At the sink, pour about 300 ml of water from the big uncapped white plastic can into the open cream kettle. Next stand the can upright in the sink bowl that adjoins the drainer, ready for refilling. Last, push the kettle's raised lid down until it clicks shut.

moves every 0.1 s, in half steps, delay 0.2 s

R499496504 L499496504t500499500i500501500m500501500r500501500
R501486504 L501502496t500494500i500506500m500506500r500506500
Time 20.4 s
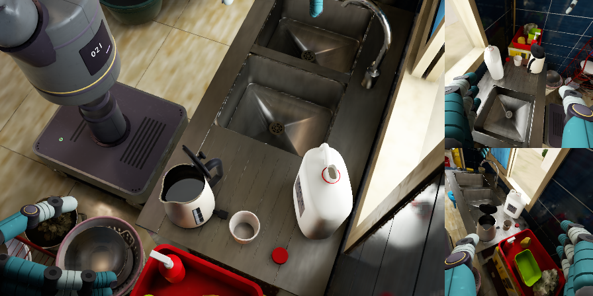C565 R426698293581554525548465420202t500381732i537616735m500616735r463616735e332608372 L527714459485559421401497516202t500620732i537383734m500383734r463383734e449603556

R505472505 L508510483498498500500t500488500i500512500m500512500r500512500
R511452505 L515522464498496500500t500489500i500512500m500512500r500512500
R517434506 L522534451498494498500t500491500i500504500m500504500r500504500
R521418505 L526542438498494498500t500495500i500504500m500504500r500504500
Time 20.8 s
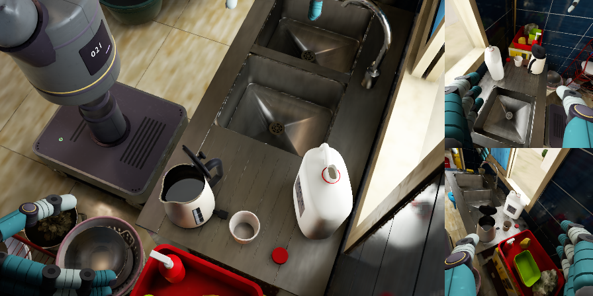C565 R427695294581553525548465419202t500381732i537616735m500616735r463616735e332608373 L528716456486558420401497515190t500611732i537393735m500393735r463393735e451604555

R523408509 L531546429496492499500t500502501i500501500m500501500r500501500
R523412507 L533548425496490497500t500494503i500507501m500507501r500507501
R519420508 L532550423497488496500t500499500i500502500m500502500r500502500
R515436506 L532548423497488496500t500495500i500502500m500502500r500502500
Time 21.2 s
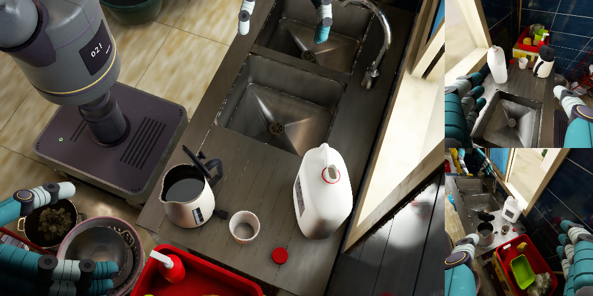C565 R432678294580554525548466419202t500381732i537616735m500616735r463616735e333604377 L535726441488557419401497512181t500607733i537398735m500398735r463398735e459611548

R509454505 L532548423496488497500t500488501i500506501m500506501r500506501
R505474505 L533550425496488497500t500502499i500499500m500499500r500499500
R503488506 L532550423496488497500t500495500i500503500m500503500r500503500
L535548425496488497500t500506498i500496499m500496499r500496499e532554449
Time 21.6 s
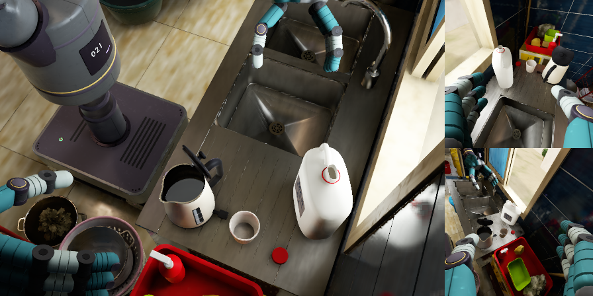C565 R435666295580554525548466419202t500381732i537616735m500616735r463616735e333602379 L542737423493555417400497507167t500598734i537403736m500403736r463403736e468620539

R499496504 L532546423496488497500
L532548423495488495500
L533548425497488494500
L531544431497488496500
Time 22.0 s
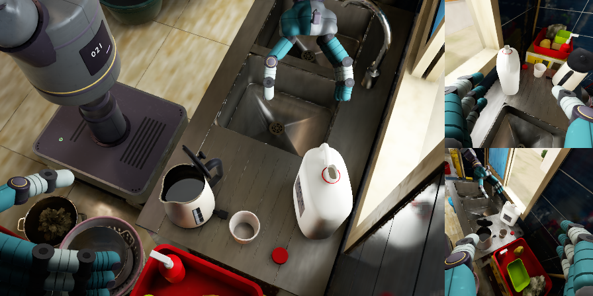C565 R435666295581554525548465419202t500381732i537616735m500616735r463616735e333602380 L550748406497554416400498502174t500602733i537400735m500400735r463400735e475632528

L528538438496490497500
L522528453496490497500
L516518468
L508506483497492496500
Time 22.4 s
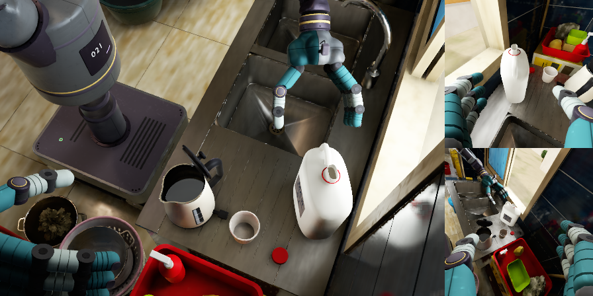C565 R435666295581554525548465419202t500381732i537616735m500616735r463616735e333602380 L557758391502552415400498497175t500603732i537399735m500399735r463399735e480645518

L501500496
hold
hold
hold
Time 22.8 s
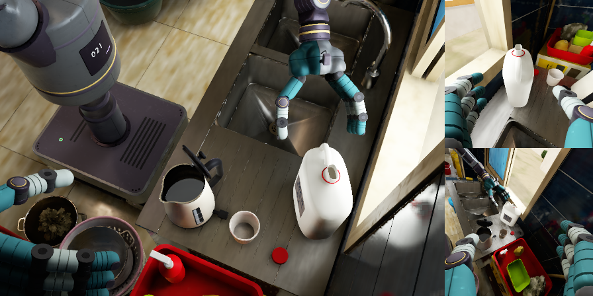C565 R435665295581554525548465419202t500381732i537616735m500616735r463616735e333602380 L558760387505552414400500494176t500603732i537399735m500399735r463399735e481649515

hold
hold
R499492506 L499494506
R499492508 L499492506
hold
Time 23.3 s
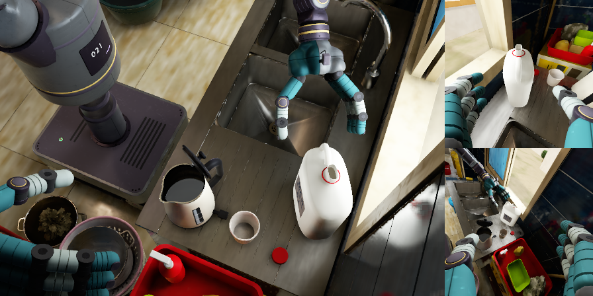C565 R435666295581554525548465419202t500381732i537616735m500616735r463616735e333602380 L558760387506551414400500493176t500603732i537399735m500399735r463399735e481649516

L499496504
hold
Lt500497500i500501500m500501500r500501500
L499502492t500491500i500507500m500507500r500507500
L499512480t500488500i500511500m500511500r500511500
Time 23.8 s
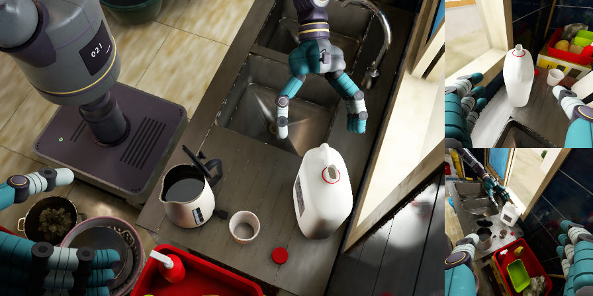C565 R435665295581554525548465419202t500381732i537616735m500616735r463616735e333602380 L558760388506551414400500493176t500603732i537399735m500399735r463399735e481649516

L499524464t500493500i500504500m500504500r500504500
L502532453t500498500
L501538447t500507500i500501500m500501500r500501500
L501540443t500501500i500504500m500504500r500504500
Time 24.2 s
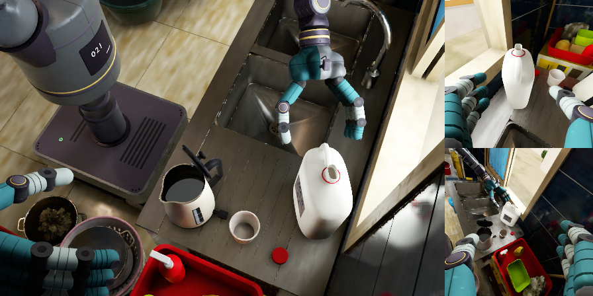C565 R435665295581554525548465419202t500381732i537616735m500616735r463616735e333602380 L559763383505552414400499494157t500593732i537408735m500408735r463408735e482653512

L501538443t500497500
R497494504 L503538443t500494500i500504500m500504500r500504500
L503536447
L501534449
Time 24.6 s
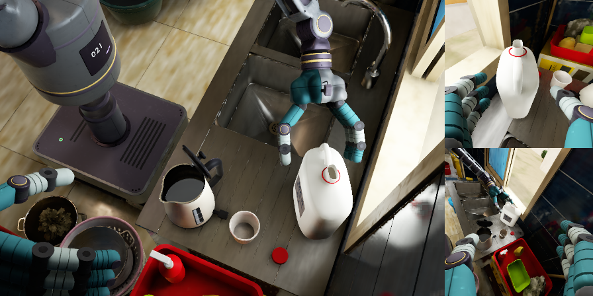C565 R435665295581554525548465419202t500381732i537616735m500616735r463616735e333601380 L559771372504552415400499495159t500596732i537409735m500409735r463409735e482665502

L501526460t500493501i500504501m500504501r500504501
L500520472t500502500i500501500m500501500r500501500
L500508488t500501500
Lt500494500i500504500m500504500r500504500
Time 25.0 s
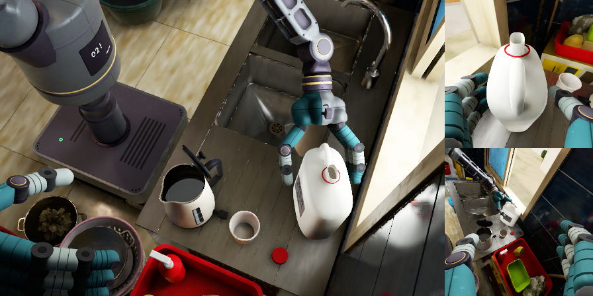C565 R435665295581554525548465419202t500381732i537616735m500616735r463616735e333601380 L560781359504552415400499495150t500591733i537412735m500412735r463412735e481677493

Lt500499499i500499500m500499500r500499500
Lt500500499
Lt500501500i500501500m500501500r500501500
L500496502t500494500i500508500m500508500r500508500
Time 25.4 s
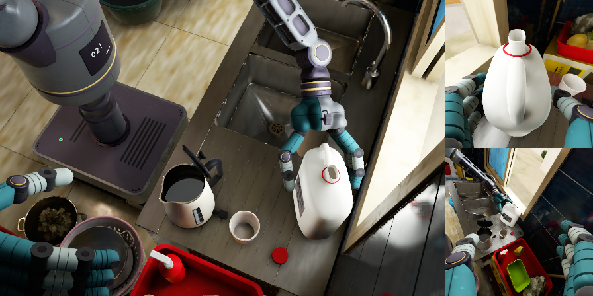C565 R435665295581554525548465419202t500381732i537616735m500616735r463616735e333601380 L560782357506551414400500493144t500588733i537415735m500415735r463415735e481679492

Lt500488500i500511500m500511500r500511500
Lt500488500i500511500m500511500r500511500
Li500511500m500511500r500511500
Lt500495500i500511500m500511500r500511500
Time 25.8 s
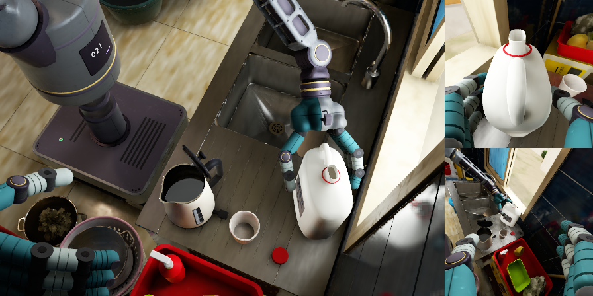C565 R435665295581554525548465419202t500381732i537616735m500616735r463616735e333601380 L560782357506551414400500493136t500584732i537420735m500420735r463420735e481679492

Lt500495500i500499500m500502500r500511500
Lt500493500m500497500r500503500
Lt500491500r500498500
Lt500499500
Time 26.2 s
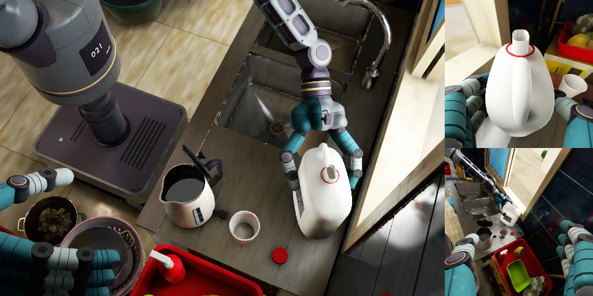C565 R435665295581554525548465420202t500381732i537616735m500616735r463616735e333601380 L561782357506551414400500493118t500576732i537429735m500430735r463432735e481679492

Lt500496500i500504500m500505500r500506500
Lt500488499i500510499m500511499r500513499
Lt500478497i500514499m500515499r500517498
Lt500477497
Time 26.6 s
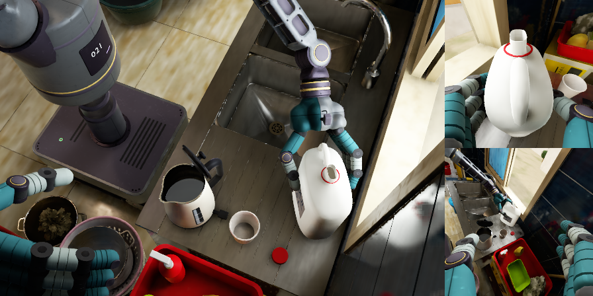C565 R435665295581554525548465419202t500381732i537616735m500616735r463616735e333601380 L560782357506551414400500493117t500572732i537426735m500427735r463430735e481679492

Lt500475497i500514499m500515499r500518498
Lt500475497
hold
L497494504e494510485
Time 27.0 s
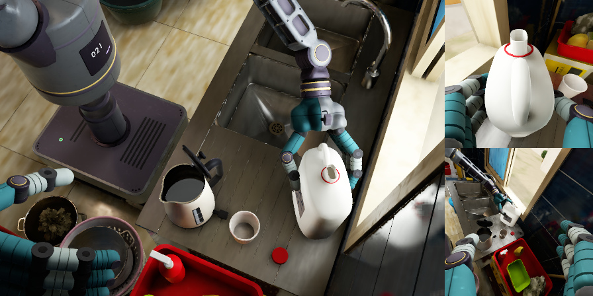C565 R435665295581554525548465420202t500381732i537616735m500616735r463616735e333601380 L560782357506551414400500493112t500571732i537429734m500431734r463433734e481679492

L497480504e492496489
L496460503
L498428502
L495400507
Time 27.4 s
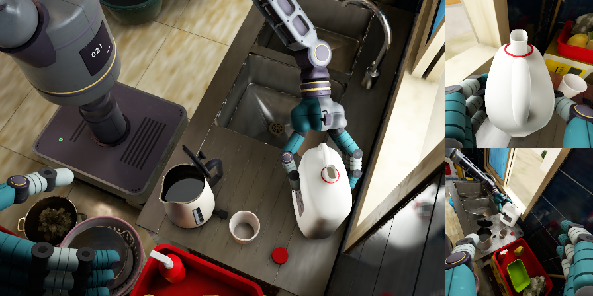C565 R435665295581554525548465419202t500381732i537616735m500616735r463616735e333601380 L560782357506552415400500493112t500571732i537430734m500431734r463433734e480678491

L487388508498500502500
L476384505499500504500
L462388503497500508500
L452390504495498511500e475424507
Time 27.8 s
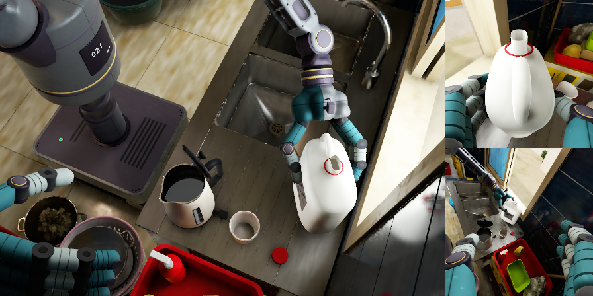C565 R435665295581554525548466420202t500381732i537616735m500616735r463616735e333601380 L559766357507551414400499492112t500571732i537430734m500431734r463433734e478664494

L442398506496498513500
L434400505496500515500
L430404505494500515500
L430404505494500515500
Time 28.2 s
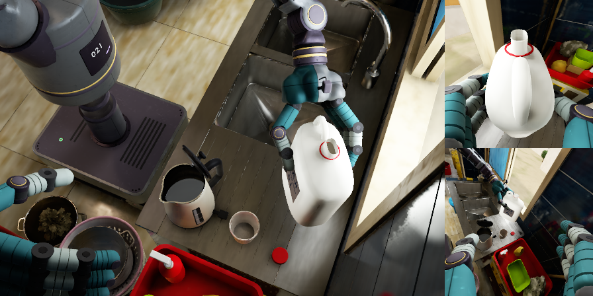C565 R435665295581554525548466420202t500381732i537616735m500616735r463616735e333601380 L549745358506550414401493489112t500571732i537430734m500431734r463433734e472644498

L430406507494500515500
L428406505494500517500
L424408504494500517500
L422412504492500517500e462450515
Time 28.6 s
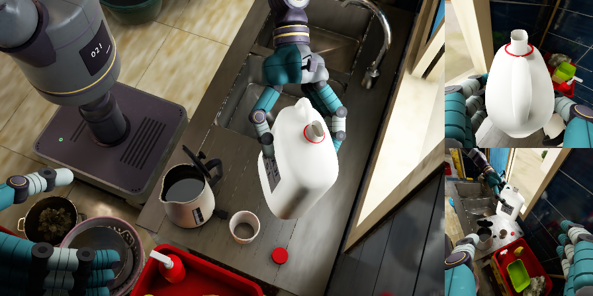C565 R435665295580554526548466420202t500381732i537616735m500616735r463616735e333601380 L535726358504548412403483486112t500571732i537430734m500431734r463433734e465627505

L420416502492498519500e464454515
L415422501492498519500e466458519
L409426500492498519500
L405434500493498521500
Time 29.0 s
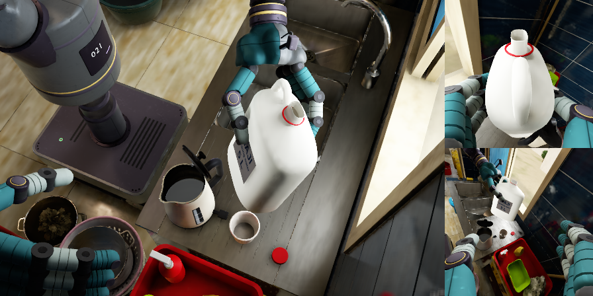C565 R435665295580554526548466420202t500381732i537616735m500616735r463616735e333602380 L518709359502545411406470483112t500571732i537430734m500431734r463433734e455613512

L401444497491498523500
L396454493491498523500
L392472492491498523500
L392486492491498525500
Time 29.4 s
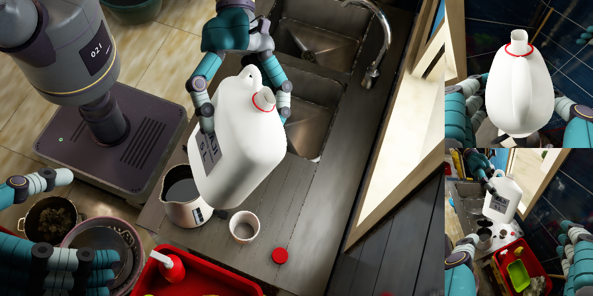C565 R435665295580554526548466420202t500381732i537616735m500616735r463616735e333601380 L498697358500541409412457481112t500571732i537430734m500431734r463433734e447603519

L394506490489496526500e497502490
L395522487489496526500e499506474
L401540485491496525500
L407550484491498525500
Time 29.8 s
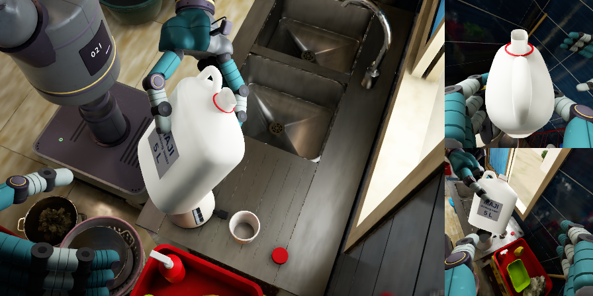C565 R435665295581554525548466420202t500381732i537616735m500616735r463616735e333602380 L478694355498537407420444479112t500571732i537430734m500431734r463433734e443600522

L413562485491498525500
L421570484491498523500
L425574484493498521500
L427576485495496521500
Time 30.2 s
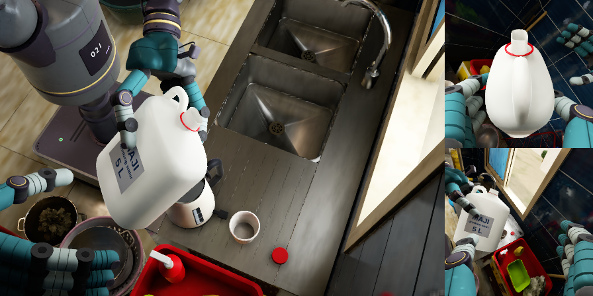C565 R435665295581554525548465419202t500381732i537616735m500616735r463616735e333601380 L455707351496530405434428480112t500571732i537430734m500431734r463433734e442602512

L431578485494496519500
L435582484494496519500
L439582484492496519500
L440582486492496519500
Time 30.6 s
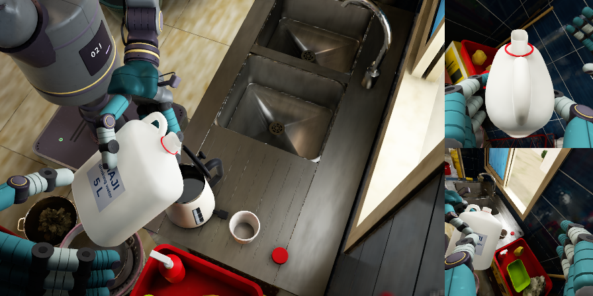C565 R435665295581554525548465419202t500381732i537616735m500616735r463616735e333601380 L442722347496526404443420481112t500571732i537430734m500431734r463433734e444611495

L444578487494496519500
L448566489496498517500
L459548493496498515500
L471530498
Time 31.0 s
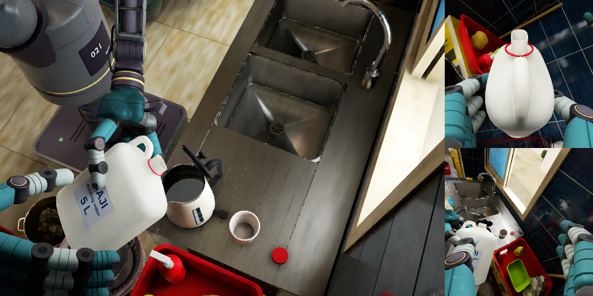C565 R435665295581554525548465419202t500381732i537616735m500616735r463616735e333601380 L429742342496522403454413482112t500571732i537430734m500431734r463433734e446627478

L486512500497500506500
hold
hold
hold
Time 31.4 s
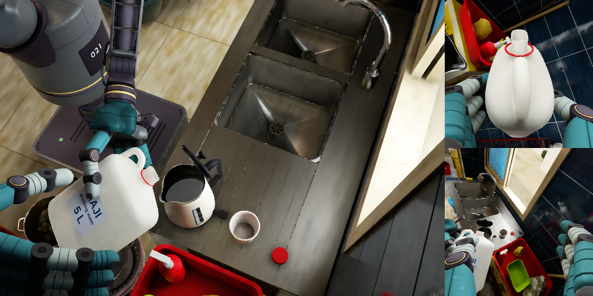C565 R435665295581554525548465419202t500381732i537616735m500616735r463616735e333601381 L422753340497520402460410483112t500571732i537430734m500431734r463433734e447635471

L499494504497500504500
hold
L499492504495500507500
L501490506491500511500
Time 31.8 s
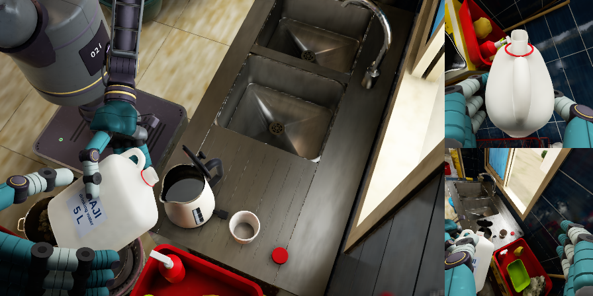C565 R435665295581554525548465419202t500381732i537616735m500616735r463616735e333601380 L422753340496521402460410483112t500571732i537430734m500431734r463433734e447635471

L503492508488498518500
L507492509485500524500
L511490511484500528500
L516488512480500531500
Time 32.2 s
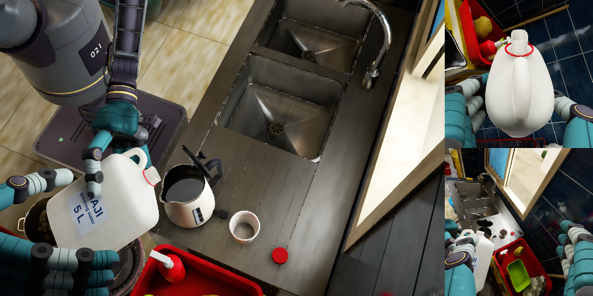C565 R435665295581554525548465419202t500381732i537616735m500616735r463616735e333601380 L422752340496518402464408484112t500571732i537430734m500431734r463433734e450638471

L514488512478500533500
L513488510478500535500
L511486511478500535500
L507484509478502533500
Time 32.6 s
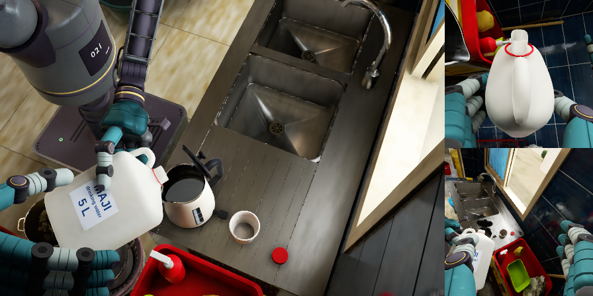C565 R435665295581554525548465419202t500381732i537616735m500616735r463616735e333601380 L425751342494506400487401495112t500571732i537430734m500431734r463433734e461650475

L505482507480500531500
L505480507482500529500
L503482508485500524500
L505482505488500516500
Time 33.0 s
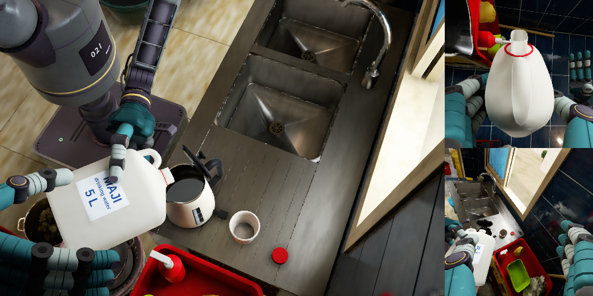C565 R435665295581554525548465419202t500381732i537616735m500616735r463616735e333601380 L428749343494493400509401507112t500570732i537429734m500431734r463433734e469663479

L503484504491500509500
L501488504
hold
hold
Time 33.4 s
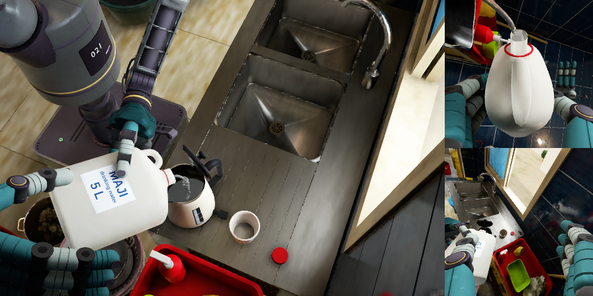C565 R435665295581554525548465419202t500381732i537616735m500616735r463616735e333601380 L429746343497483401525404515111t500570732i537429734m500431734r463433734e473671481

hold
hold
hold
hold
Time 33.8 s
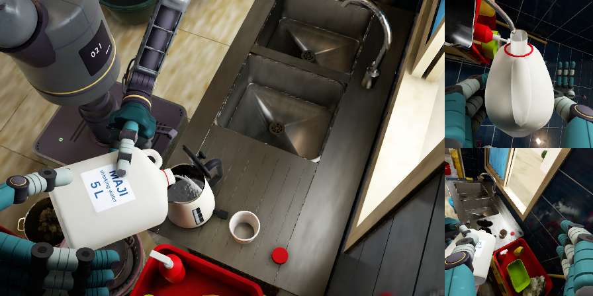C565 R435665295581554525548465419202t500381732i537616735m500616735r463616735e333601380 L429746344497482402526405516111t500570732i537429734m500431734r463433734e473671481

hold
hold
hold
hold
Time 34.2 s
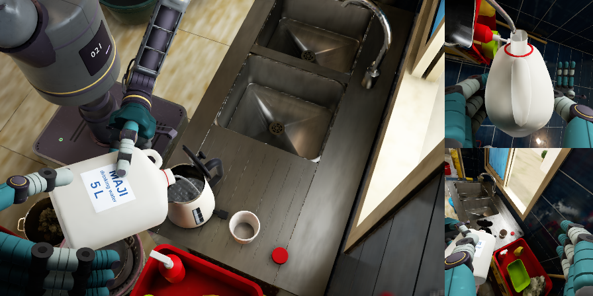C565 R435665295581554525548465419202t500381732i537616735m500616735r463616735e333601380 L429746343497482402526405516111t500570732i537429734m500431734r463433734e473671481

hold
hold
hold
hold
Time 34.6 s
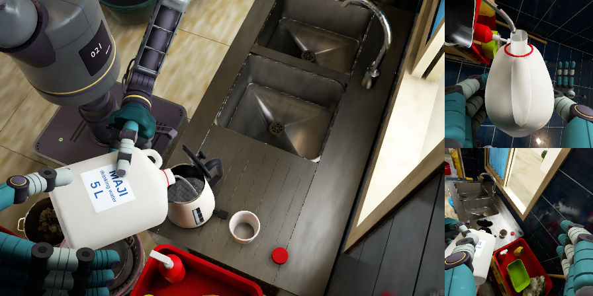C565 R435665295581554525548465419202t500381732i537616735m500616735r463616735e333601380 L429746343497482402526405516111t500570732i537429734m500431734r463433734e473671481

hold
hold
hold
hold
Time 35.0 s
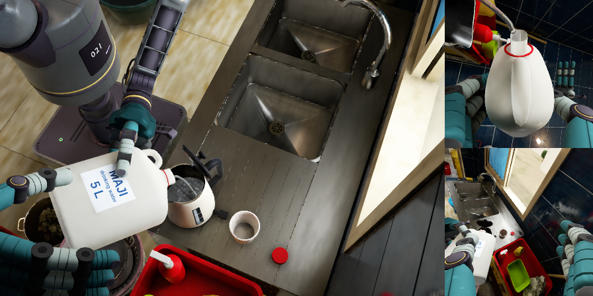C565 R435665295581554525548465419202t500381732i537616735m500616735r463616735e333601380 L429746343497482402526405516111t500570732i537429734m500431734r463433734e473671481

hold
hold
hold
hold
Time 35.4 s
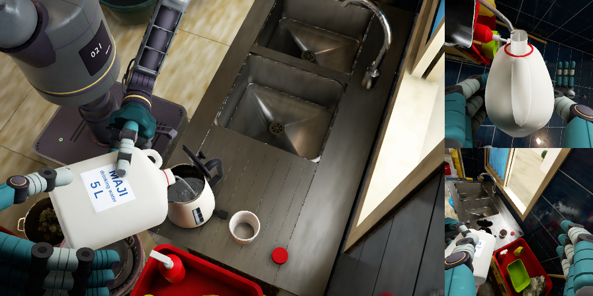C565 R435665295581554525548465419202t500381732i537616735m500616735r463616735e333601380 L429746343497482402526405516111t500570732i537429734m500431734r463433734e473671481

hold
hold
hold
hold
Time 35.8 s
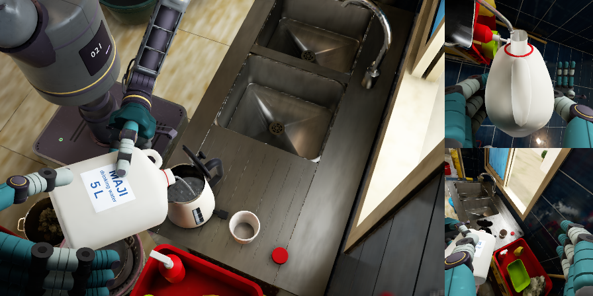C565 R435665295581554525548465419202t500381732i537616735m500616735r463616735e333601380 L429746343497482402526405516111t500570732i537429734m500431734r463433734e473671481

hold
hold
hold
hold
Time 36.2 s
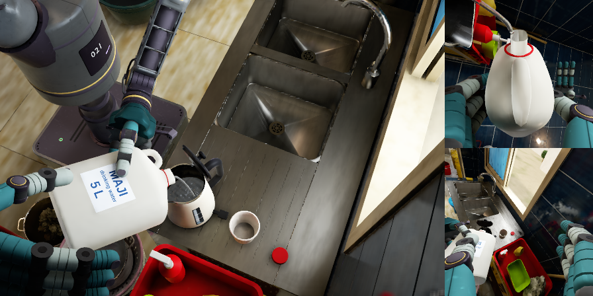C565 R435665295581554525548465419202t500381732i537616735m500616735r463616735e333601380 L429746343497482402526405516111t500570732i537429734m500431734r463433734e473671481

hold
hold
hold
hold
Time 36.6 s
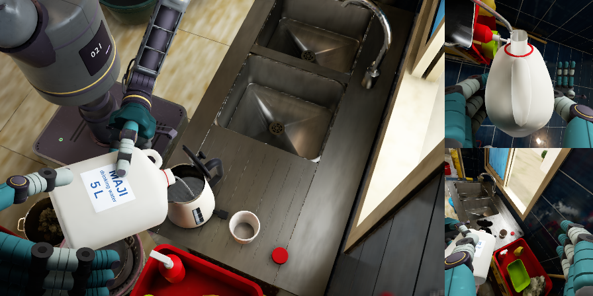C565 R435665295581554525548465419202t500381732i537616735m500616735r463616735e333601380 L429746343497482402526405516111t500570732i537429734m500431734r463433734e473671481

hold
L496498503501500494500
L494502501504500485500
L490506499509500479500
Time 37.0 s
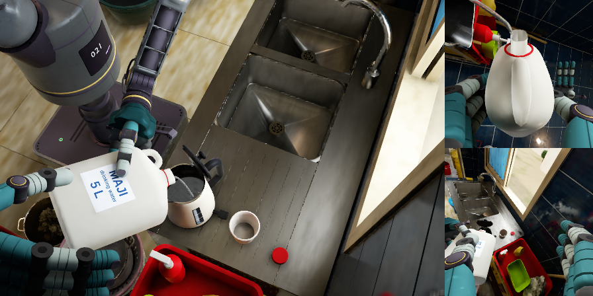C565 R435665295581554525548465419202t500381732i537616735m500616735r463616735e333601380 L429746343497482402526405516111t500570732i537429734m500431734r463433734e473671481

L490508499515500474500
L490508499516500470500
L488506498516500466500
L485504496518500465500
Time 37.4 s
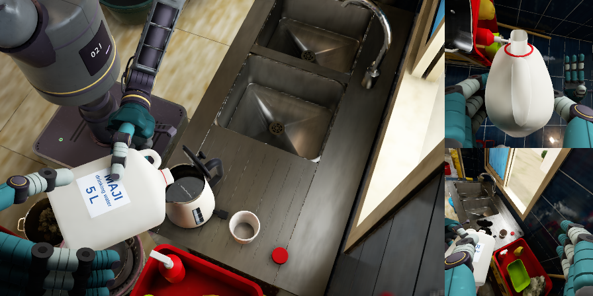C565 R435665295581554525548465419202t500381732i537616735m500616735r463616735e333601380 L428748343495488401514402511111t500570732i537429734m500431734r463433734e470665479

L483500494518498467500
L481498492518498467500
L479496497516500470500
L497474510514500472500
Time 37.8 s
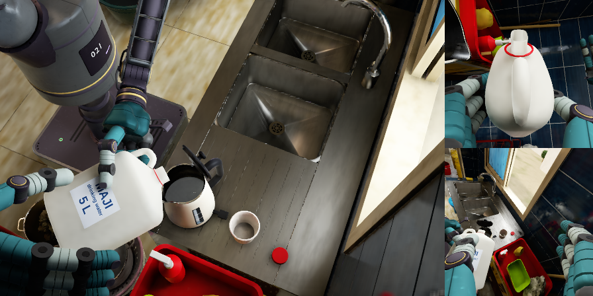C565 R435665295581554525548465419202t500381732i537616735m500616735r463616735e333601380 L425752341494505400485401496111t500570732i537429734m500431734r463433734e461651475

L520452532511500478500
L541430549507500489500
L552424560502500498500
L558418561
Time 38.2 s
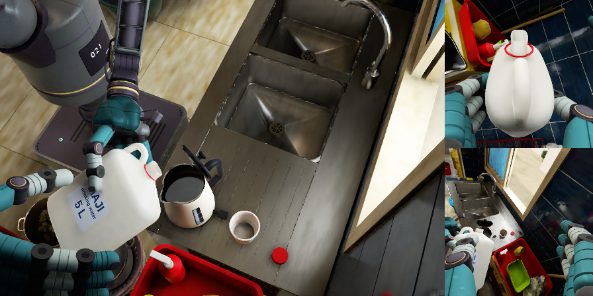C565 R435665295581553525548466419202t500381732i537616735m500616735r463616735e333601380 L424748343497517402463408485112t500571732i537430734m500431734r463433734e451634476

L560418561
L558418561
L559418563
L561420563
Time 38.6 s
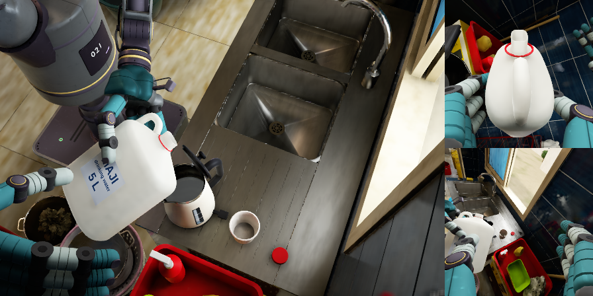C565 R435665295581554525548465420202t500381732i537616735m500616735r463616735e333601380 L435735354497520402461410483112t500571732i537430734m500431734r463433734e451618495

L563422564
L565428566496500501500
L567432568
L570438572498500498500
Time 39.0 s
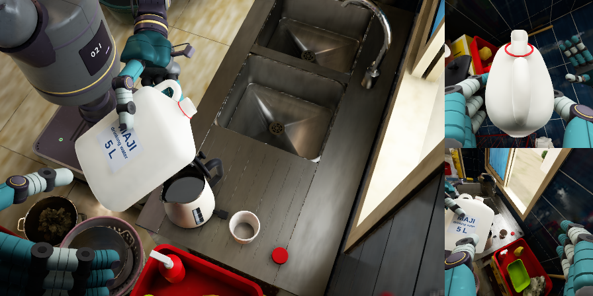C565 R435665295581554526548466420202t500381732i537616735m500616735r463616735e333602380 L449717369497520402461410482111t500571732i537430734m500431734r463433734e449606516

L574446573498500498500
L580460574499498496500
L583472576499498494500
L583488576501500494500
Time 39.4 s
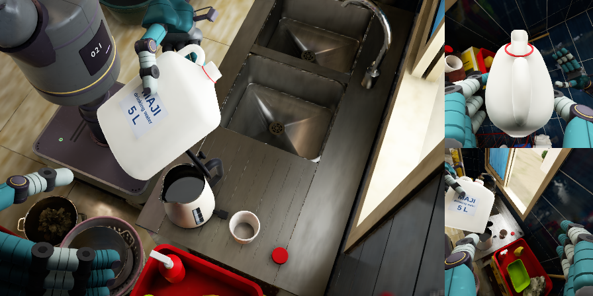C565 R435665295581554526548466420202t500381732i537616735m500616735r463616735e333602380 L464705384498522402459411481111t500571732i537430734m500431734r463433734e445599536

L583506576503498494500
L584522572503498490500
L580536568504498485500
L579546564508496483500
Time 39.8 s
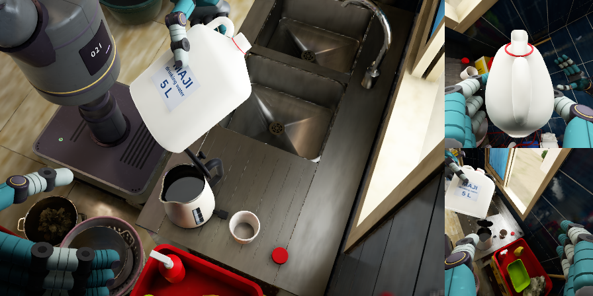C565 R435665295581554525548465420202t500381732i537616735m500616735r463616735e333602380 L479702397500525403454414478111t500571732i537430734m500431734r463433734e443597547

L577552561512494480500
L572554557513494478500
L570560555515494476500
L567562552515494474500
